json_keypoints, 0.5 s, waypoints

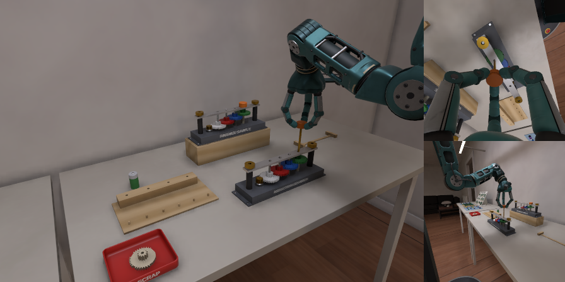R 408 -6 979, 0 1 -100, -56 83 1, 21, tips 0 -18 151, 16 9 150, -18 10 151. Base. Camera -151 546 1257, 83 -39 -40, -44 -90 -3
{"arm": {"points": [408.1, -7.0, 1099.0, 419.4, -22.9, 978.8, 396.4, 11.2, 979.1], "thumb": [0.0, -17.9, 150.7], "index": [15.9, 9.2, 150.2], "middle": [-17.6, 10.2, 150.6]}, "base": [0.0, 0.0, 0.000]}

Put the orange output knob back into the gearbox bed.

{"arm": {"points": [407.2, -6.4, 1093.9, 414.4, -16.1, 973.8, 399.8, 5.4, 974.0], "thumb": [-1.0, 6.2, 136.8], "index": [-16.1, -3.8, 128.1], "middle": [17.4, -10.9, 120.6]}}
